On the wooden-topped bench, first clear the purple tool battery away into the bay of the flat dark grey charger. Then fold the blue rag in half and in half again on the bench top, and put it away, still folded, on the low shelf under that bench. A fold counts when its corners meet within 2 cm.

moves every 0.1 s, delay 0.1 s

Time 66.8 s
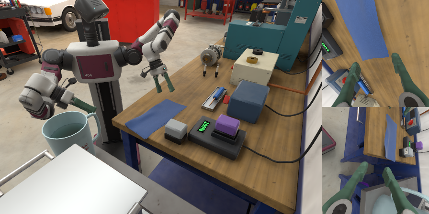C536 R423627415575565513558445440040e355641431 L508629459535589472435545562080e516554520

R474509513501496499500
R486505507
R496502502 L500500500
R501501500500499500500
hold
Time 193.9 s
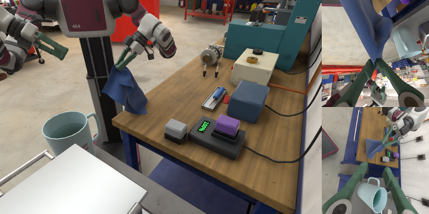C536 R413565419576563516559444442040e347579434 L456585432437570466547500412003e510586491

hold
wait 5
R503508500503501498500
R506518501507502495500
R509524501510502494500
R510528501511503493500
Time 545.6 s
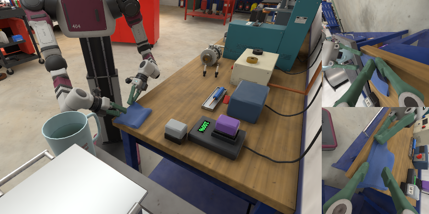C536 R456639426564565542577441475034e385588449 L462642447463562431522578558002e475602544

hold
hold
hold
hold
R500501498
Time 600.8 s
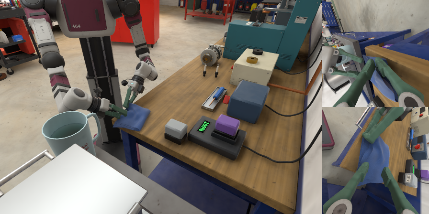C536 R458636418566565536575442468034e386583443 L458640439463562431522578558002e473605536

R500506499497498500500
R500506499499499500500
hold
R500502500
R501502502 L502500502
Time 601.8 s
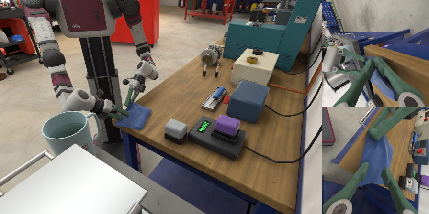C536 R460638420565566537576441474034e389580442 L460640442463562431522578558002e475604540

L503500504
R501501502
hold
L500500500
hold
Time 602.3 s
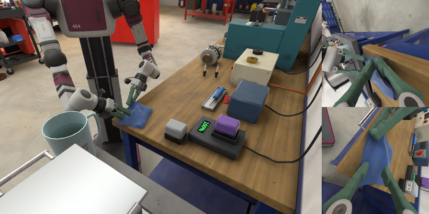C536 R461638422564566538576441474034e389581443 L461640443463562431522578558002e476603541

R502501503501500500500 L502500502
R503501505501499499500 L504500505
R505501507501499499500 L505500507
R506501509501499500500 L506500509
R505501509501499500500 L506500509
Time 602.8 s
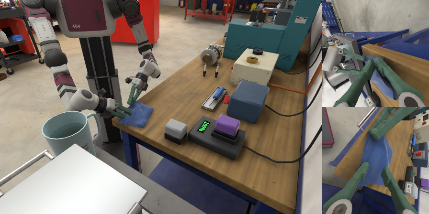C536 R463638424564565540576441474034e390580443 L463640446463562431522578558002e478602544

R504501508 L505500507
R503501506501500500500 L504500505
R502501504 L503500504
hold
hold
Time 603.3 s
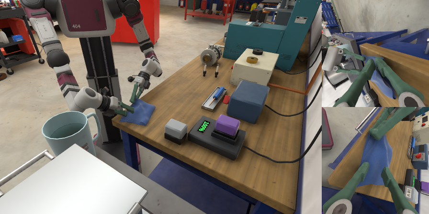C536 R465638427564565541576441474034e391582445 L465640449463562431522578558002e480600546

hold
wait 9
R500498501
R500495500
R499492499
R498491498499500500500
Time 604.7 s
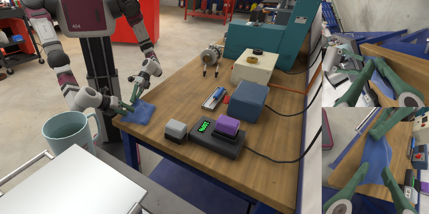C536 R465637427564565541576441474034e390583446 L465640449463562431522578558002e479600546

R495493494499501500500
R492495490499502500500
R490498487498502500500
R490501487498502500500
R491504489
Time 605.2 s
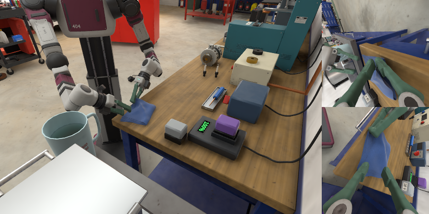C536 R461634422565566537576440474034e387585446 L465640449463562431522578558002e479600546

R494506493499501501500
R497505496
R499503499
R500501500
hold
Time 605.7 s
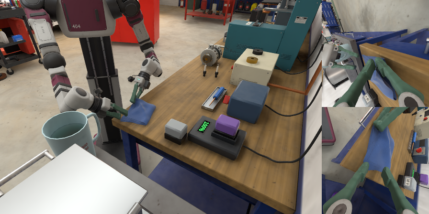C536 R458636419565567536576441474034e386584444 L465640449463562431522578558002e479600546

hold
R501502500
R501505501
R501505501
R501505500
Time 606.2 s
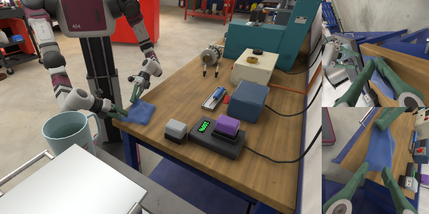C536 R459638420565567536576441473034e387583444 L465640449463562431522578558002e479600546

R500504500
hold
L499500499
R500500500 L498500498
L497500497
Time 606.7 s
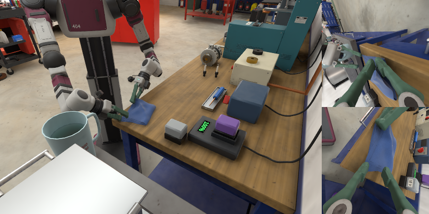C536 R459639420565567536576441473034e387582443 L465640449463562431522578558002e479600546

L497500495
L497500495
L498500497
hold
hold
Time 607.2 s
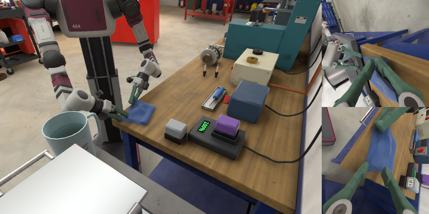C536 R459639419565567536576441473034e387582443 L464640447463562431522578558002e478602544

L500500500
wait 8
R500497500
R499493499
R498492497504504499500
R497492495509509498500
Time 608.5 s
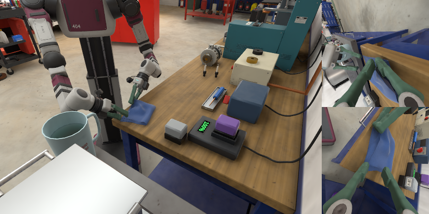C536 R459637419565567536576441472034e387583444 L464640447463562431522578558002e478602544

R497494495512511497500
R497496495513512497500
R498498496513513498500
R499500496513513498500
R499500496513513497500
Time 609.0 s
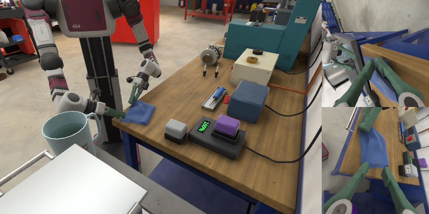C536 R457635416576555534564448443034e383585444 L464641447463562431522578558002e478602544

R498501496513513497500
R498502496513513498500
R498501496513513498500
R499502497513513497500
R499504497513513497500
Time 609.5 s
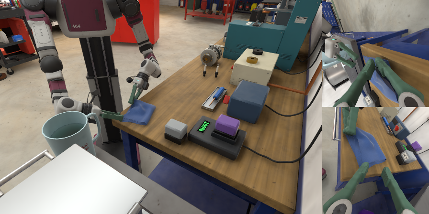C536 R456635414586544526544463418034e381588446 L464640447463562431522578558002e478602544

R500505499513513498500
R500505499511511498500
R500503500506506499500
R500502500502502500500
hold
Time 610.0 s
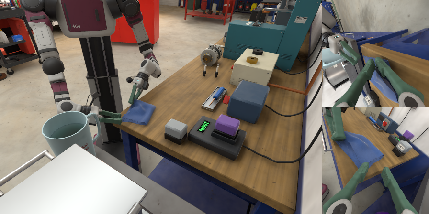C536 R456638413591537518527479406034e379592451 L464640447463562431522578558002e478602544

hold
hold
R500502501
R500504501
R501505501
R500505501
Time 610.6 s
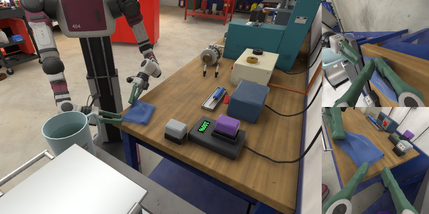C536 R456639414591537518527479406034e380592450 L464640447463562431522578558002e478602544

R500504500
hold
L499500499
L498500498
L497500497
